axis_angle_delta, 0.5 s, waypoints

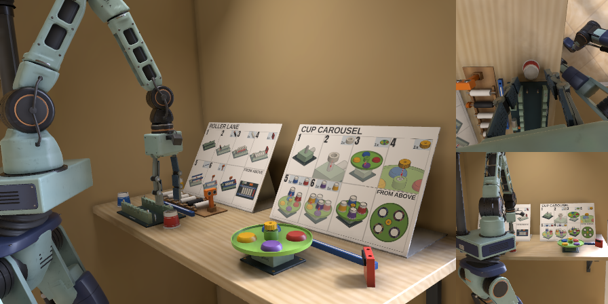R 304 196 895, 0 -1 -100, -56 -83 1, 57. Base. Camera 576 -923 1171, -8 99 -14, 100 7 -7

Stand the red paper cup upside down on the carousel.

position: 0.2 0.2 -4.8; rotation: 0.47 0.56 -0.68 0.6
base: 0.0 0.0 0.0
